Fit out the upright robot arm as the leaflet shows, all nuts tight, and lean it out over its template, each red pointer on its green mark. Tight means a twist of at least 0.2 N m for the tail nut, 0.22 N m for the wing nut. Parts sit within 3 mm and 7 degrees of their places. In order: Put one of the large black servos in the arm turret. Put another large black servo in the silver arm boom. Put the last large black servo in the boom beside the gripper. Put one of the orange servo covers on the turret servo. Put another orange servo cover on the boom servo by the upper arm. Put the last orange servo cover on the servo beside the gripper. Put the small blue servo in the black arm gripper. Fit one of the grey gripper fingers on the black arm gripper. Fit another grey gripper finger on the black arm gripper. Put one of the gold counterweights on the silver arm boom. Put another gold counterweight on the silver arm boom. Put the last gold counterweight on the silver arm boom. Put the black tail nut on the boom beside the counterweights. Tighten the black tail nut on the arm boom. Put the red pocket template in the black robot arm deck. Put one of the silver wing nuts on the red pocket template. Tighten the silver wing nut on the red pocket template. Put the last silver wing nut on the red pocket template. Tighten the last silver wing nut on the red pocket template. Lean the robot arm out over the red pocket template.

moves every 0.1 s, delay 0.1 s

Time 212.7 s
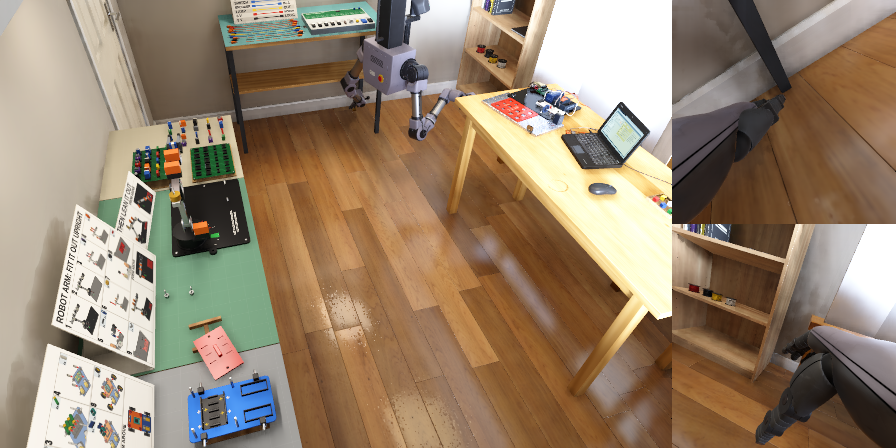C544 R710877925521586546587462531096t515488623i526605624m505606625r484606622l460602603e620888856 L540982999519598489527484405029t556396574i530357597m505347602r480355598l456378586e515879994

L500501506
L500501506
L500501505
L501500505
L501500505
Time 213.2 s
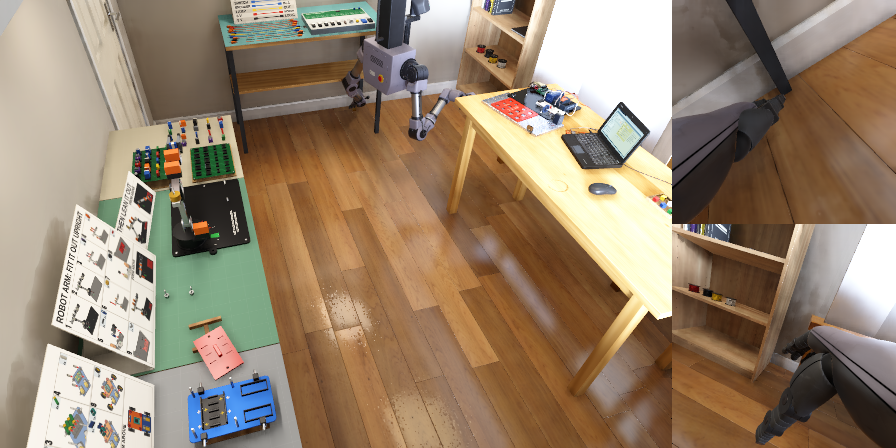C544 R710877925521586546587462531096t515488623i526605624m505606625r484606622l460602603e620888856 L540982999519598489526484405029t556396574i530357597m505347602r480355598l456378586e518880997

L500501506
L500502506
L500503506
L500504505
L500504504
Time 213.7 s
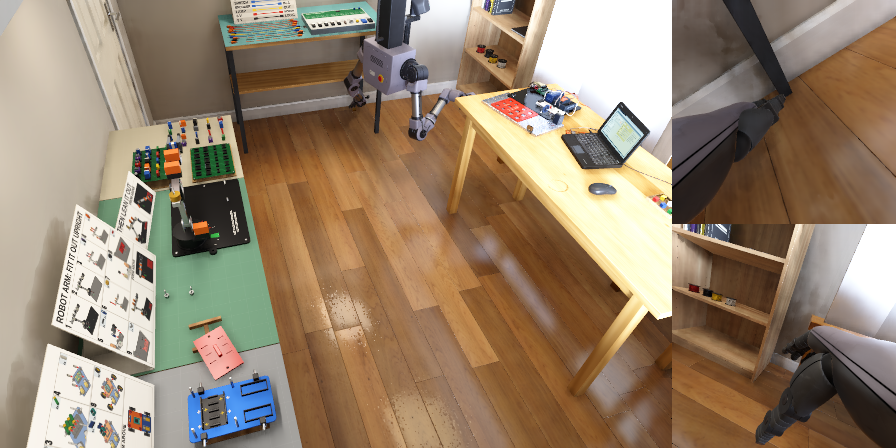C544 R710878925521586546587462531096t515488623i526605624m505606625r484606622l460602603e620888856 L540983999519598489527484405029t556396574i530357597m505347602r480355598l456378586e521880999

L501504503
L501505501
L500504500
L499504500
L499503501
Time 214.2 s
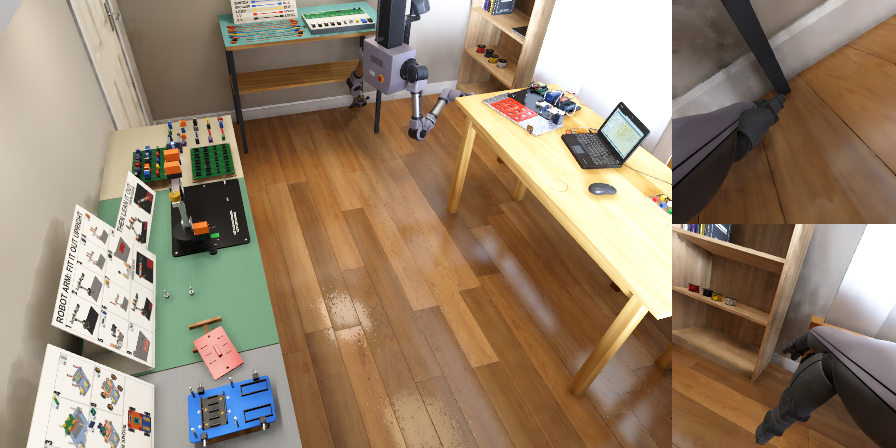C544 R710877925521586546587462531096t515488623i526605624m505606625r484606622l460602603e620888856 L541986999519598489527484405029t556396574i530357597m505347602r480355598l456378586e525881999

L500503501
L500503500
L500504500
L500504500
L500503500
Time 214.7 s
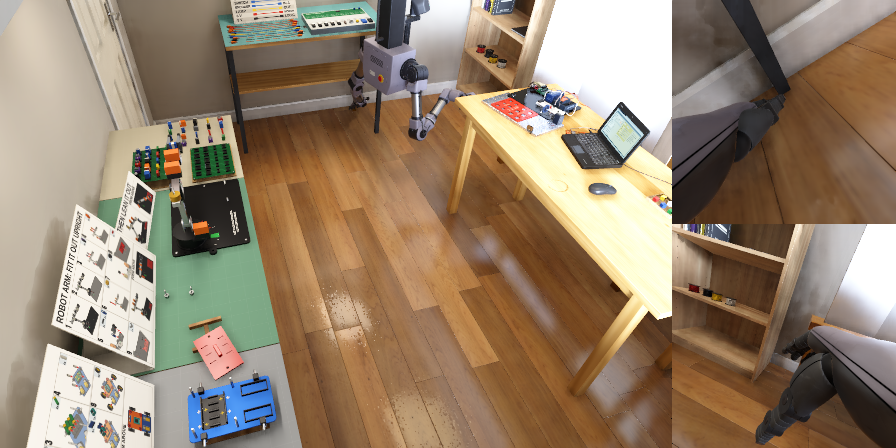C544 R710878925521586546587462531096t515488623i526605624m505606625r484606622l460602603e620888856 L540988999519598489526484405029t556396574i530357597m505347602r480355598l456378586e529882999

L500502500
L500501500499500500500
Lm500501502
hold
L500501499
L500501496m500501501
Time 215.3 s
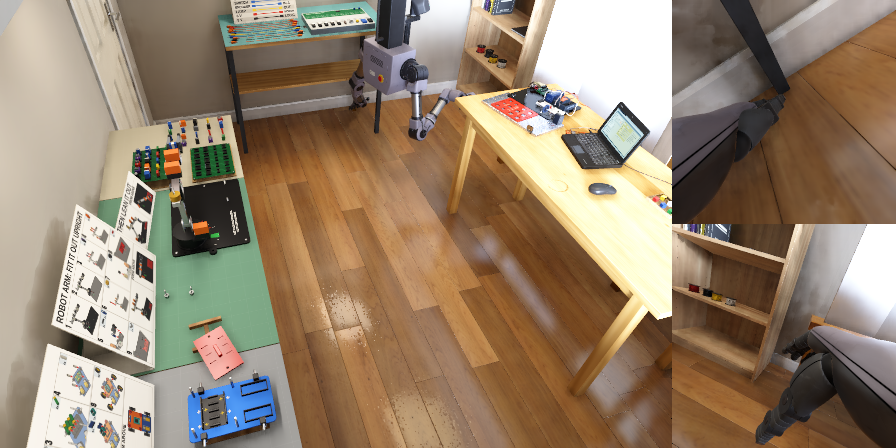C544 R710878925521586546587462531096t515488623i526605624m505606625r484606622l460602603e620888856 L540988999518598489526484405030t556396574i530357597m505345601r480355598l456378586e530882999

L499501492m500502502
L498501488
L497500484
L496498481
L495497479m500502502
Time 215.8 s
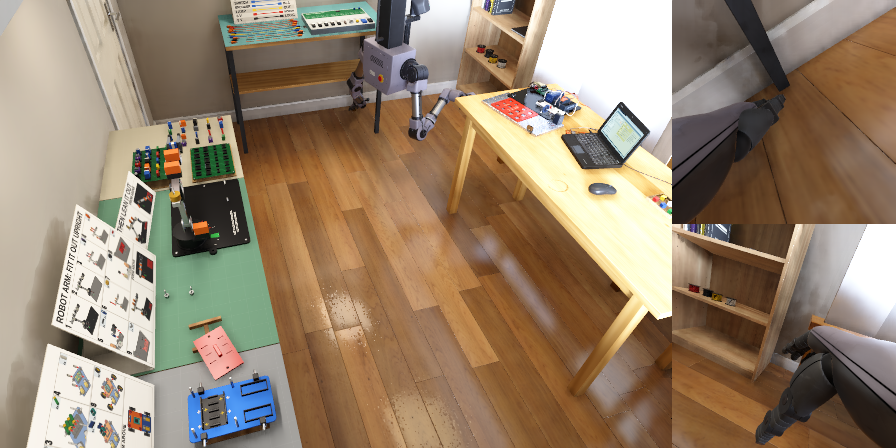C544 R710877925521586546587462531096t515488623i526605624m505606625r484606622l460602603e620888856 L540988999518598489527484405030t556396574i530357597m505346601r480355598l456378586e525882999

L495497479m500502502
L496498479m500500501
L497500479m500499499
L497501477
L498502476
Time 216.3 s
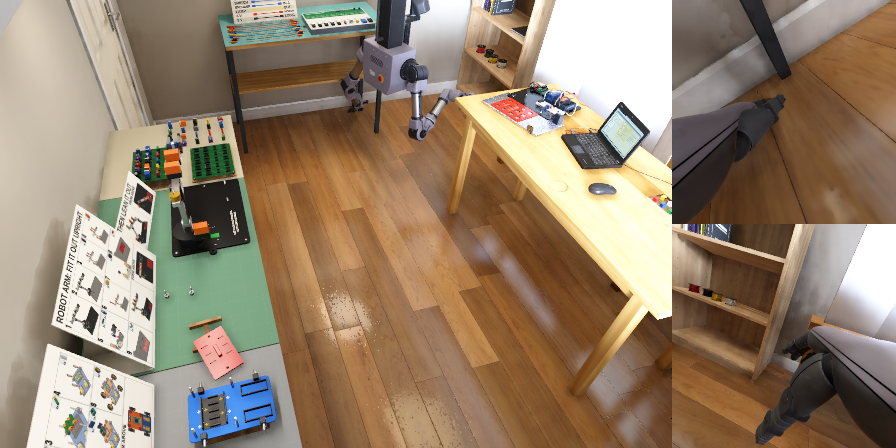C544 R710878925521586546587462531096t515488623i526605624m505606625r484606622l460602603e620888856 L538987999518598489527484405030t556396574i530357597m505346602r480355598l456378586e515881990

L497502476m500501500
L497502476m500497496
L497502476
L497502476
L497502477
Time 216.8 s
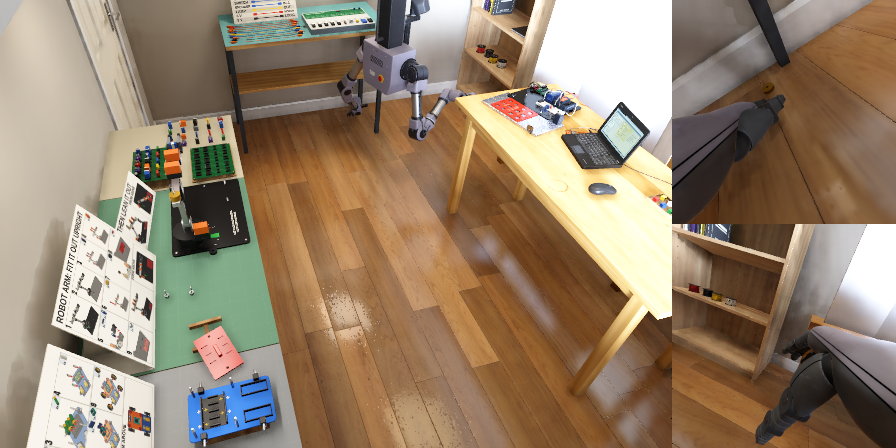C544 R710878925521586546587462531096t515488623i526605624m505606625r484606622l460602603e620888856 L536988999518598489527484405028t556396574i530357597m505350607r480355598l456378586e509880981

L497501477
L497501477
L497502477m500501500
L497502478m500497496
L498502479m500496495
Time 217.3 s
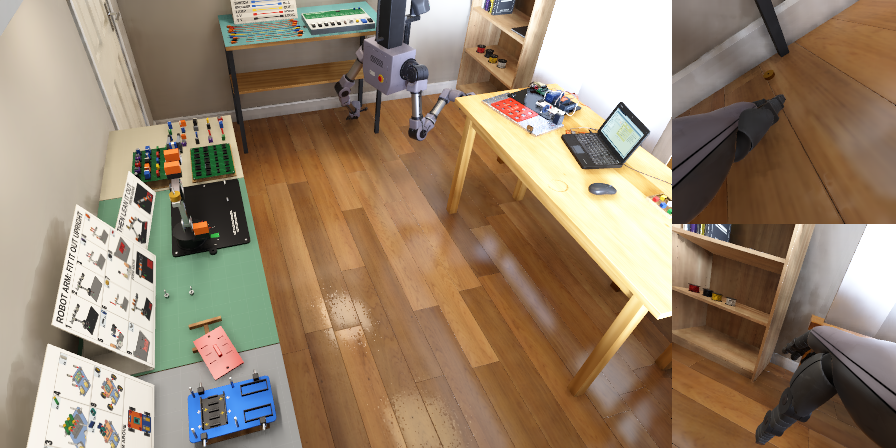C544 R710878925521586546587462531096t515488623i526605624m505606625r484606622l460602603e620888856 L535988999518598489527484405028t556396574i530357597m505351607r480355598l456378586e505878973

L498502481m500495493
L498501483
L498501486
L498502489m500500499
L499502492m500499498
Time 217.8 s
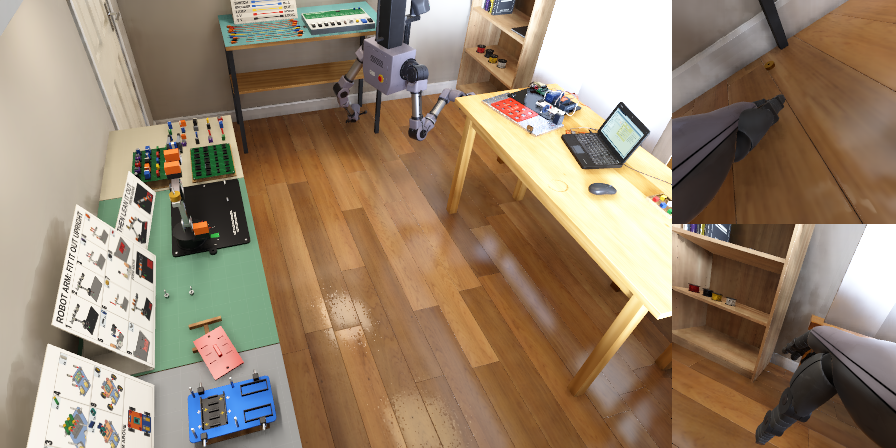C544 R710877925521586546587462531096t515488623i526605624m505606625r484606622l460602603e620888856 L534989999518598489527484405028t556396574i530357597m505349605r480355598l456378586e503877967

L500501495m500498497
Lm500497496
L500501498
Lm500497496
L500499500500500500500m500497495
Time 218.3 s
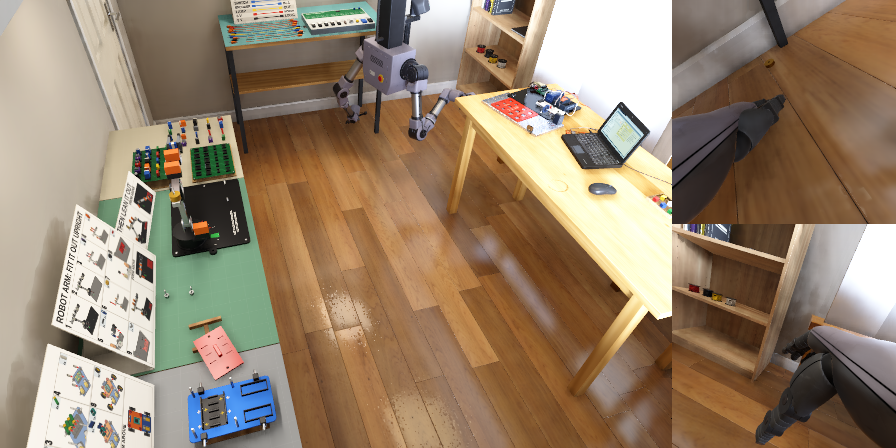C544 R710878925521586546587462531096t515488623i526605624m505606625r484606622l460602603e620888856 L534989999518598489526484405029t556396574i530357597m505348604r480355598l456378586e503877966

L499493505m500497495
L499486511m500496494
L501485523499499500500m500498497
L505489536499498500500
L509493543
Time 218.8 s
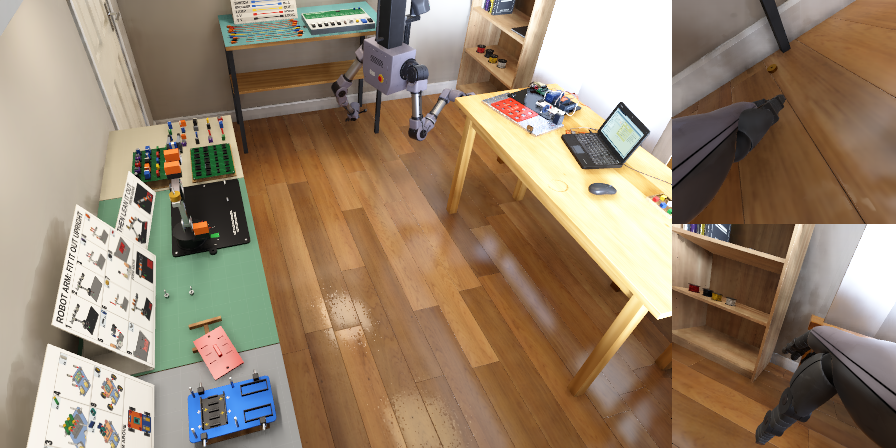C544 R710878925521586546587462531096t515488623i526605624m505606625r484606622l460602603e620888856 L533985999518598488527484405029t556396574i530357597m505347603r480355598l456378586e500875968

L510496545499498500500m500497496
L510498543
L509499542500498500500
L508500542500498501500
L508500544499498501500
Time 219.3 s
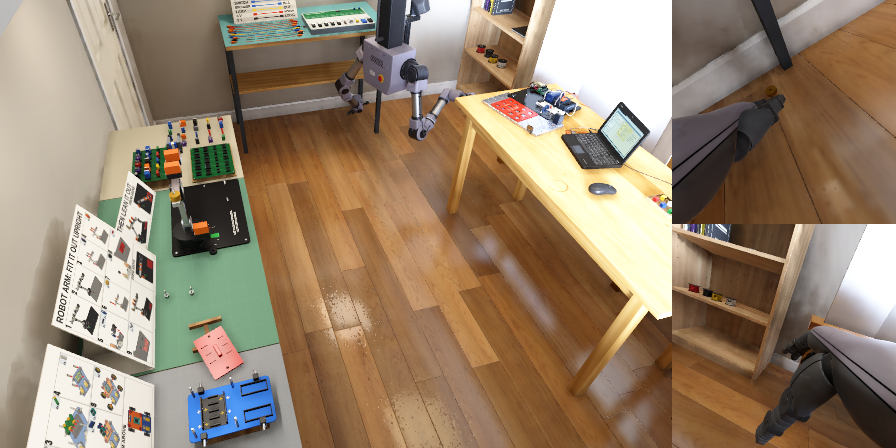C544 R710877925521586546587462531096t515488623i526605624m505606625r484606622l460602603e620888856 L538983999520597487530482406029t556396574i530357597m505348604r480355598l456378586e507878983

L506501541
L503502539500499500500
L500504531
L498506525
L497511516
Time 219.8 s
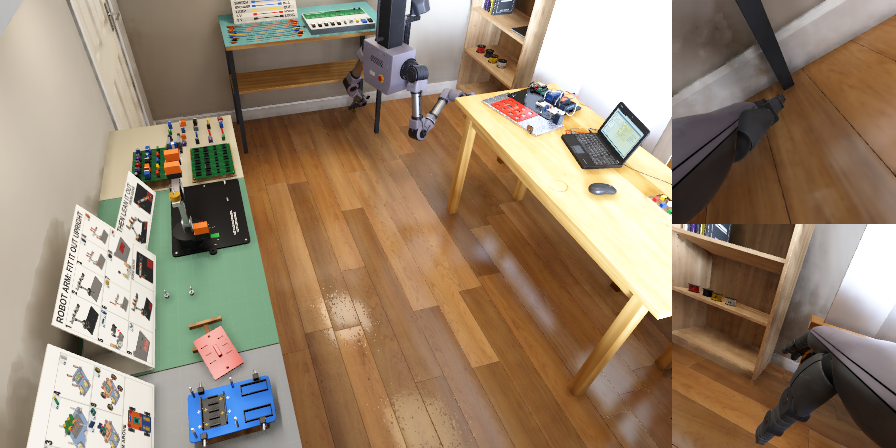C544 R710877925521586546587462531096t515488623i526605624m505606625r484606622l460602603e620888856 L540984999520597486532480407029t556396574i530357597m505348604r480355598l456378586e521880998

L498514508
L501512502
L501509500
Lm500499498
L500503498m500500499
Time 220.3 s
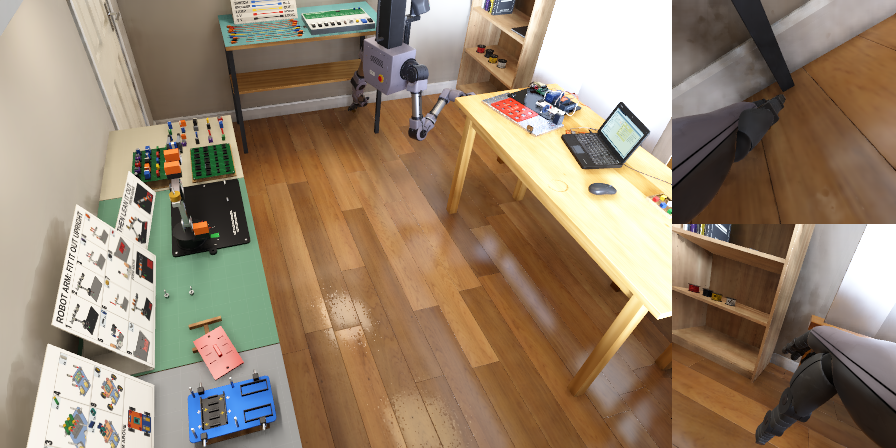C544 R710877925521586546587462531096t515488623i526605624m505606625r484606622l460602603e620888856 L540989999520597487532481407030t556396574i530357597m505347602r480355598l456378586e534881999

hold
Lm500504503
Lm500500498
L501502495m500499497
L503502490m500499496
